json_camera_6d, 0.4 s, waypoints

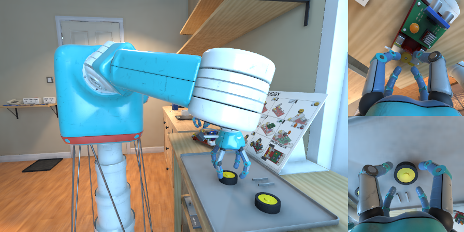R 168 165 555, 1 98 18, 74 -13 66, 73, tips 0 -43 123, 43 0 123, 0 43 123, -43 0 123. L 150 51 965, 1 98 17, 25 17 -95, 39, tips 0 28 123, 24 0 122, 0 -24 123, -24 0 123. Base. Camera 1111, -1 -98 -17
{"right": {"position": [0.168, 0.165, 0.555], "rotation": [-0.670, -0.122, 0.732, 0.742, -0.129, 0.658], "gripper": 0.073, "thumb": [0.000, -0.043, 0.123], "index": [0.043, 0.000, 0.123], "middle": [0.000, 0.043, 0.123], "ring": [-0.043, 0.000, 0.123]}, "left": {"position": [0.150, 0.051, 0.965], "rotation": [0.967, -0.053, 0.247, 0.253, 0.167, -0.953], "gripper": 0.039, "thumb": [0.000, 0.028, 0.123], "index": [0.024, 0.000, 0.122], "middle": [0.000, -0.024, 0.123], "ring": [-0.024, 0.000, 0.123]}, "base": [0.000, 0.000, 0.000]}

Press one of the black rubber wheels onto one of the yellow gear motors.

{"right": {"position": [0.168, 0.181, 0.559], "rotation": [-0.670, -0.122, 0.732, 0.742, -0.129, 0.658], "gripper": 0.073, "thumb": [0.000, -0.043, 0.123], "index": [0.043, 0.000, 0.123], "middle": [0.000, 0.043, 0.123], "ring": [-0.043, 0.000, 0.123]}, "left": {"position": [0.149, 0.072, 0.970], "rotation": [0.967, -0.052, 0.247, 0.253, 0.167, -0.953], "gripper": 0.039, "thumb": [0.000, 0.027, 0.123], "index": [0.026, 0.000, 0.123], "middle": [0.000, -0.027, 0.123], "ring": [-0.026, 0.000, 0.123]}, "base": [0.000, 0.000, 0.000]}
